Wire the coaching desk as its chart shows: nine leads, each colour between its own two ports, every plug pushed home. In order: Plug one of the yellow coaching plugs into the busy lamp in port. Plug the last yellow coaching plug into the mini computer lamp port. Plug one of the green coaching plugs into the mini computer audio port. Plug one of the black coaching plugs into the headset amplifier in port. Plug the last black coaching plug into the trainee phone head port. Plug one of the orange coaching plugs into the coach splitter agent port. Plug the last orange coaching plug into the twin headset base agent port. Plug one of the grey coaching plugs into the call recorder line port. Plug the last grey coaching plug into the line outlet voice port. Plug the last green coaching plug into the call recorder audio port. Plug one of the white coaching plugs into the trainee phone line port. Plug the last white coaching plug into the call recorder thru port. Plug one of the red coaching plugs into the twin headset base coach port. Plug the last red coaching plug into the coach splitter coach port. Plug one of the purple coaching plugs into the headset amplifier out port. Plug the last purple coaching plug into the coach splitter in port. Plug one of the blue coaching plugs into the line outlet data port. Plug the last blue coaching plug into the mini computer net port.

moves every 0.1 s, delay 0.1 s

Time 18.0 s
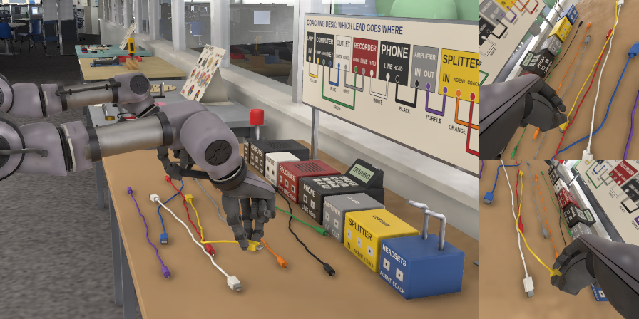C515 R505601495513599492545501589010t515534624i522559625m505559626r488543556l472540551e413549454 L462602598502599515403498524007t515464624i521441625m505442625r489460564l473462558e372547555

L509501510500485502500
L510502511501483502500t500502500
L510502512501482501500
Rt503532486 L509502512501482500500
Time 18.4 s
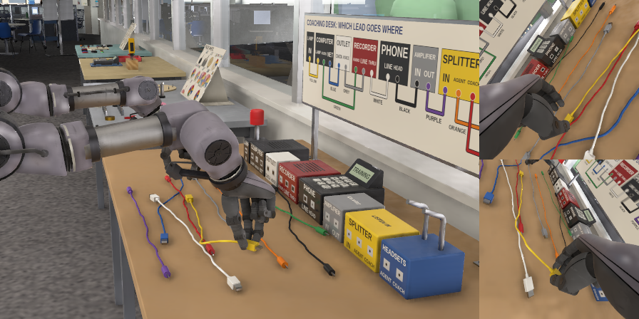C515 R505601495513599492545501589009t516535624i522560625m505558625r488543556l472540551e413549454 L465603603495599515400495503028t515475624i522431625m505431625r489460566l473462560e377545554

L509503513502482500500
L510502513503483499500
L510502513502485497500
L508502511502488497500
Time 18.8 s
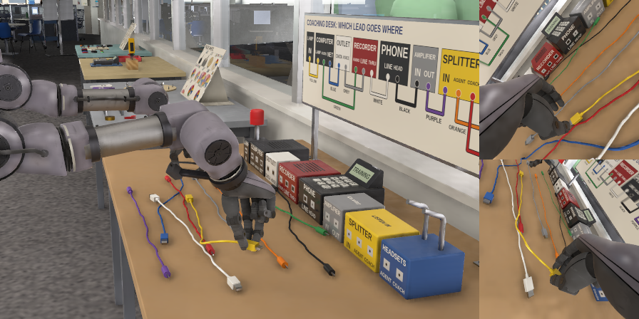C515 R505601495513599492545501589010t516534624i522560625m505558625r488543556l472540551e413549454 L469604608492599515403495477029t515475625i522431625m505431625r489460566l473462560e383542554

L505502509502491498500
L504501505501495498500
L502501503501497499500
L500501502501498500500
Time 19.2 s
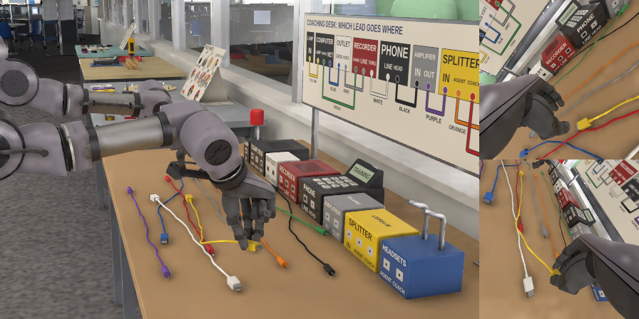C515 R505601495513599492545501589010t516534624i522560625m505558625r488543556l472540551e413549454 L472604612493599515407499463029t515475625i522431625m505431625r489460566l473462560e385540555

hold
hold
L499502498500502500500t500498500i500501500m500501500
L498506496500504500500t500495500i500505500m500504500
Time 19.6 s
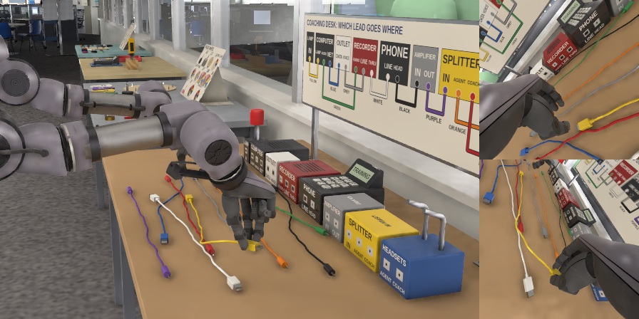C515 R505601495513599492545501589010t516534624i522560625m505558625r488543556l472540551e413549454 L472604612493598516408500462029t515475625i522431625m505431625r489460566l473462560e386540555

L495512492500507500500t500494499i500502500m500502500
L494518489500509500500t501486496i499507498m500506498r500500498l500500498
L495520490500507500500t500499500i500502500m500502500r500500501l500501500
L497519493500504499500t500496499i500504499m500503499r500500499l500500499
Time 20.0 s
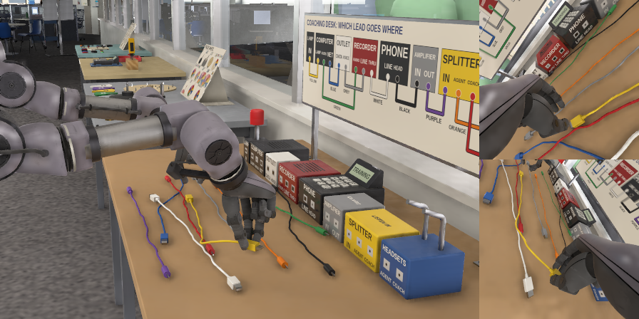C515 R505601495513599492545501589010t516534624i522560625m505558625r488543556l472540551e413549454 L470610609495598517404500472015t516466623i522436625m505436624r489460565l473462559e383542554

L499517497t499506502i500498501m500499501r500500501l500500501
L499516498i500499501
L501512500m500499501
L501508500
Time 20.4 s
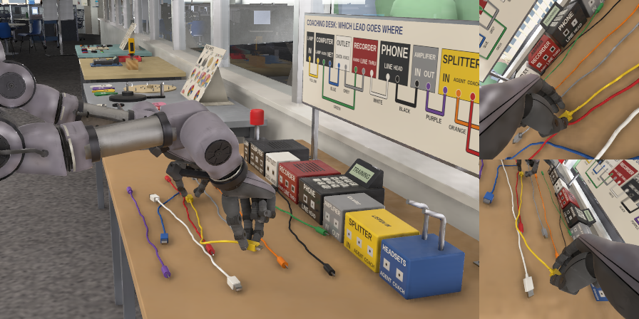C515 R505601495513599492545501589010t516534624i522560625m505558625r488543556l472540551e413549454 L470617607496598517403500474018t515469624i522436625m505436625r489460566l473462559e384541554

L501503500
hold
hold
Lt500497500i500504500m500502500
Lt500494500i499507500m500505500
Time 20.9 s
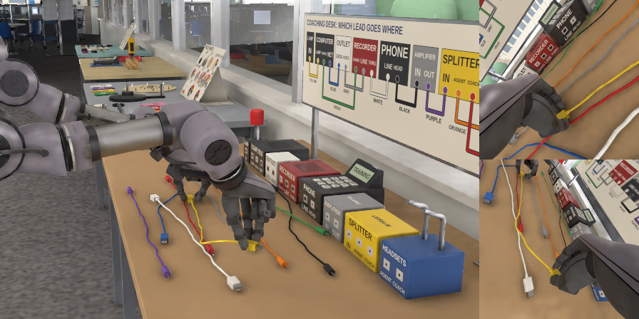C515 R505601495513599492545501589010t516534624i522560625m505558625r488543556l472540551e413549454 L470619607496598517403501474020t515471625i522436626m505436625r489460566l473462559e385540555

Li499507499m500505500
Lt501494500i499508499m500506500
Rt503532485 Lt501497499i500504499m500501499
Lt502484495i499510497m500507497r500500499l500500499
